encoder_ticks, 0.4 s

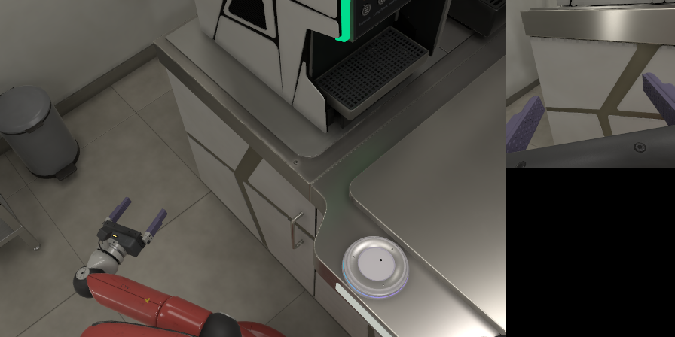R joints -10 -21 16 123 -80 91 -89, 358 -67 830, 38 -92 -7, -90 -39 20, 110. Torso joints 80. Camera -399 69 2032, 46 -29 -84, -64 -76 -9
1936,1808,2235,3445,1140,3079,1033,110,80

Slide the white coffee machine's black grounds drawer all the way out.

1937,1808,2235,3448,1140,3078,1036,110,110
